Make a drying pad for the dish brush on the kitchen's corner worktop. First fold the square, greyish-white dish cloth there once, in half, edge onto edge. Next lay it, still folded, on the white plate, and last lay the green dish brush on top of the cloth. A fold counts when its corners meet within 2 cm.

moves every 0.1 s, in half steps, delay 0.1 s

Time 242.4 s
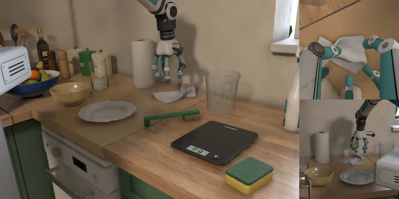C518 R519564534506600507410502544062t500461647i553483647m523531647r477532647l448483646e454460460

R512502506498464494500
R512504506498464494500
R513504505498464497500
R514506502498464497500
R516506501498464497500
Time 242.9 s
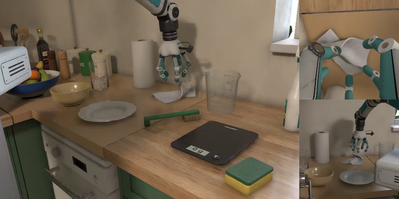C518 R523566536507599507401506511062t500461647i553483647m523531647r477532647l448483646e455466461

R516504501498464497500
R514504502498464497500
R511504502499470498500
R507502500499478498500
R503500498
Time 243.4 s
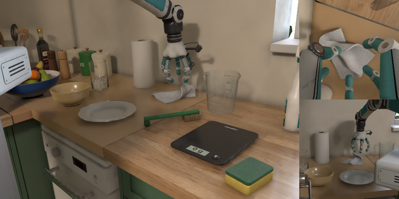C518 R527568537507600507402508481062t500461647i553483647m523531647r477532647l448483646e457473461

R499498498502496499500
hold
hold
Rt500511500m494492500r506491500
Rt500516500m494491500
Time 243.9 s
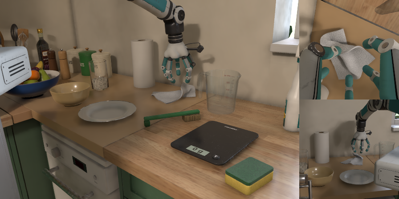C518 R527568537507599508403509477062t500461647i553483647m523531647r477531647l448483646e457473461

Rm493491500r507491500
Rt500508500
hold
hold
hold
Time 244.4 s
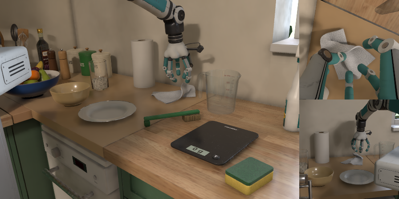C518 R527568537507599508403509477034t500478647i553483647m515521647r485521647l448483646e457473461

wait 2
R498500497498508497500
R498506494497518492500
R498510494497524490500
R500512493496530488500
R500514493494532487500
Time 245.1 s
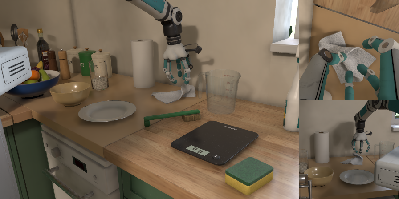C518 R527570536513599505401514491034t500478647i553483647m515521647r485521647l448483646e455472462

R500516493495532486500
R500514493495532486500
R499514491495532486500
R499520491496530488500
R500524493496526488500
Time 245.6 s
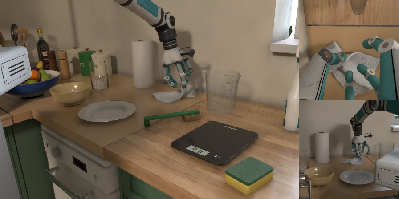C518 R528575534525597494405525519034t500478647i553483647m515521647r485521647l448483646e453476465

R501526494497518492500
R502528496
R504528495
R504526495500500500500
R502524496
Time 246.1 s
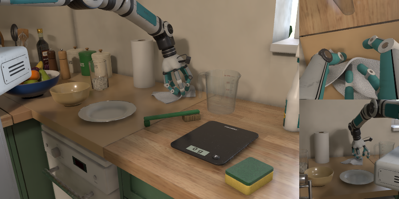C518 R529583533528595490409530529034t500478647i553483647m515521647r485521647l448483646e453485466

R499520496
R498512497
hold
hold
hold
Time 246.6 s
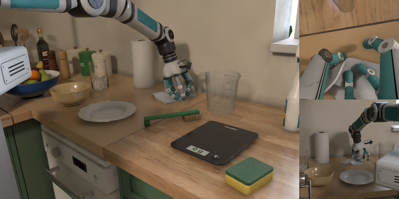C518 R530586533528595490409530529033t500478647i553483647m515521647r485521647l448483646e453488466

hold
hold
Rt500512500
hold
hold
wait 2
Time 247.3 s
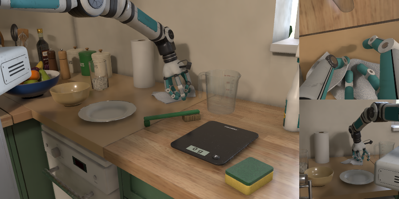C518 R530586533528595490409530529025t500490647i553483647m515521647r485521647l448483646e453488466

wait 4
Rt500504499m495493501r505493501
hold
Rm495493500r505493500
Rm494492498r506493499
Rm494491498r506492498
Rm493491497r506491497
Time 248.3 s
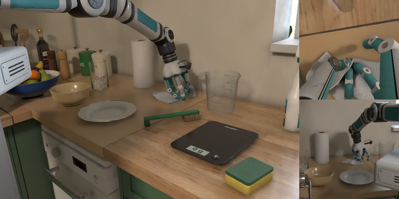C518 R530587533528595490409530529009t500494646i553483647m509513648r491512647l448483646e453488466

Rm493492497r506492497
Rm494493496
hold
hold
hold
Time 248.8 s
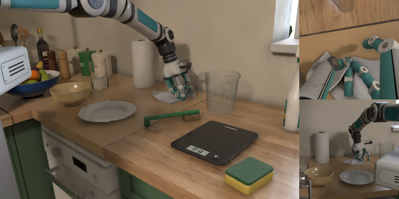C518 R530587533528595490409530529005t500491647i553483647m508509648r493508648l448483646e453488466

hold
R495490496503508500500
R489484495505516504500
R484478494509522506500
R483474493510526507500
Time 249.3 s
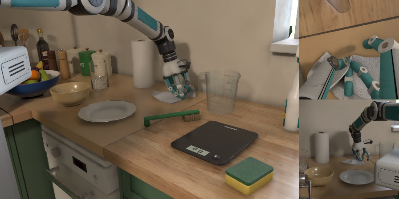C518 R529585533526596490410528534004t500491647i553483647m507508647r493508647l448483646e453486466

R481470494511528509500
R481474494511528509500
R484478494509524506500
R487482495506518505500
hold
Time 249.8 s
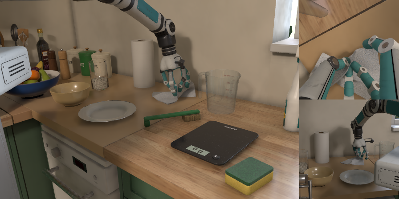C518 R524579532517598494421517559004t500491647i553483647m507508647r494508648l448483646e454475464

R498494497
hold
hold
R495496496503506505500
R494496495507512510500
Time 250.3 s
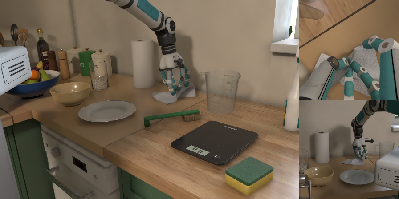C518 R524578532515599495423514562004t500491647i553483647m507508647r494508648l448483646e454474464

R493494493510518517500
R493494493512520521500
R491494494513522522500
R490496493513522522500
R489496491513522522500
